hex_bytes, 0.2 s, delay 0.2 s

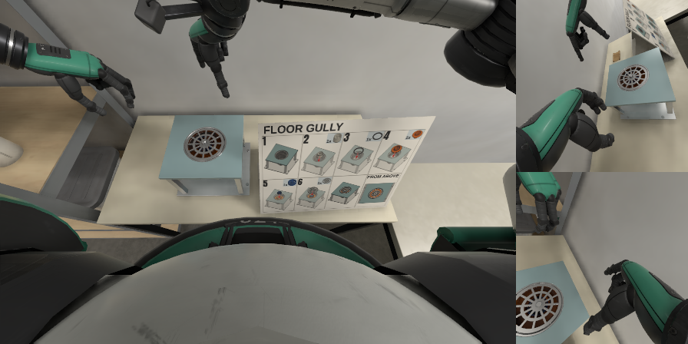R -105 267 375, -3 100 3, -55 -4 83, 72, tips 15 -12 123, 15 105 124, 6 44 74, -10 41 66, -21 39 60. L -341 300 319, 0 100 0, -87 0 -50, 47, tips 15 -16 125, 24 -78 125, 6 -78 125, -10 -40 66, -21 -39 60. Base. Head 0 62. Camera 573, 0 90 43, 100 0 0

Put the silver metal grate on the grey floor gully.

73F8417717F88196CE403800800800800800800800800800800800800800800800800800800800800800828800800800800800800800800800800800800800800800800800800800800
